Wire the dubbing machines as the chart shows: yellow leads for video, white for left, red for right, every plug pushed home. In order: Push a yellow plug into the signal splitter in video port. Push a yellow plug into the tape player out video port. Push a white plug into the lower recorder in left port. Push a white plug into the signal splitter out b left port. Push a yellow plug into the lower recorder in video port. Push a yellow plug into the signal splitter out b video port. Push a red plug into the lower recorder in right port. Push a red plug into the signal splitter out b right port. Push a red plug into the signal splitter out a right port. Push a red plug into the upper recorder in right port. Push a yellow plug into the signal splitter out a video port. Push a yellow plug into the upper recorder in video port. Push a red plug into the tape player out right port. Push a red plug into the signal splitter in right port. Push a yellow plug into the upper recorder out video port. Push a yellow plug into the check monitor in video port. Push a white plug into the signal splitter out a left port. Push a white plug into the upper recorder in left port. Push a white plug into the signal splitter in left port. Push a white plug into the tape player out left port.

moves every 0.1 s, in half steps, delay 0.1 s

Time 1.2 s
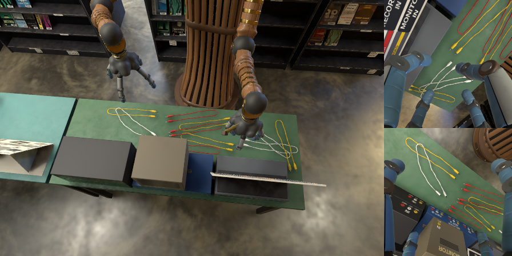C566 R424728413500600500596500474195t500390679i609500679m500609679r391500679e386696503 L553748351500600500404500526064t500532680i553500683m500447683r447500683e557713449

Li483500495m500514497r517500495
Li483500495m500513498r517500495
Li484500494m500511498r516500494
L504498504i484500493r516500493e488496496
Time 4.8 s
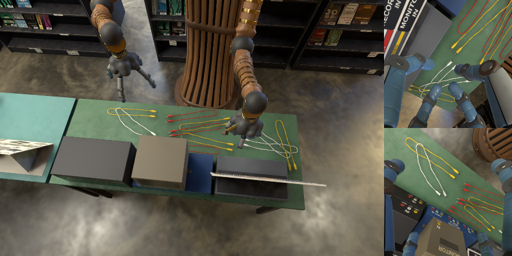C566 R425728413500600500596500474195t500390679i609500679m500609679r391500679e386696503 L553748351500600500404500526040t500530679i547500679m500470679r484500672e556713450

Li484500495r494500505
Li484500494r495500504
Li484500494
Li485500493r498500501
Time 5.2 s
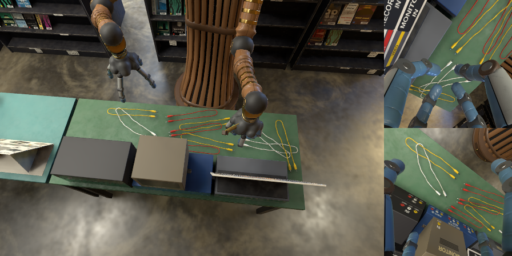C566 R425728413500600500596500474195t500390679i609500679m500609679r391500679e386696503 L553748351500600500404500526040t500530679i530500676m500470679r477500678e556713450

Li485500492
Li485500491
Li486500491
Li487500490
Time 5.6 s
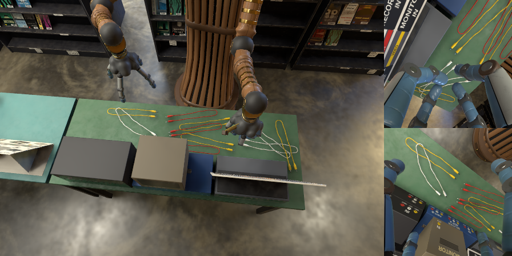C566 R425728413500600500596500474195t500390679i609500679m500609679r391500679e386696503 L553748351500600500404500526040t500530679i512500666m500470679r475500679e556713450

Li487500490
Li488500489
Li489500489
Li489500488r507500500
